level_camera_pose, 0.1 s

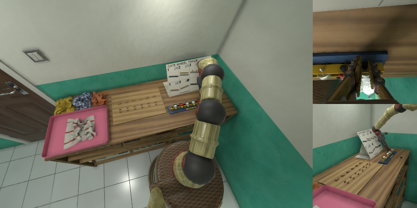R 424 884 619, 16 80 -58, 96 -1 26, 14. Base. Camera 934, 0 86 52, 100 0 0
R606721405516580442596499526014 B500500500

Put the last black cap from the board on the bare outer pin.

R606721405516580442596499526026
